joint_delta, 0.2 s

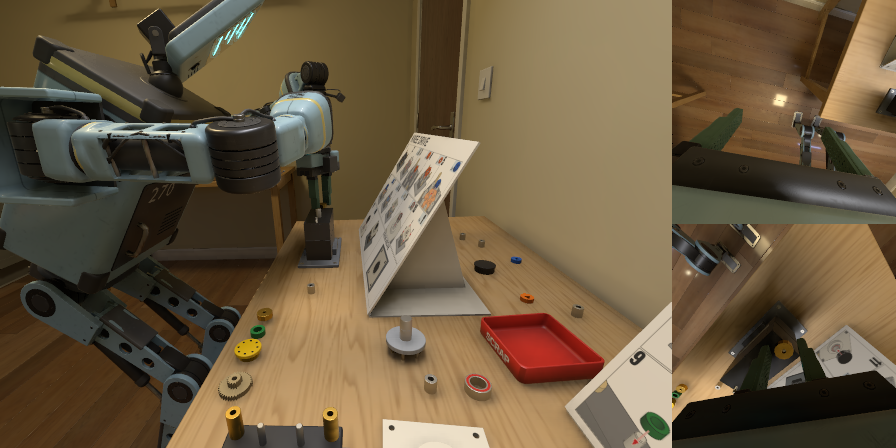R joints 119 13 -78 95 -94 102 -67, 485 -4 113, 1 0 -100, 52 86 0, 37. L joints 135 66 -73 109 105 -114 47, 448 363 248, 0 0 -100, 0 -100 0, 110. Torso joints 306. Base. Camera 570 -757 297, -6 95 -30, 100 5 -5

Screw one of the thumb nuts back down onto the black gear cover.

R502502498502502497366500 B500500500
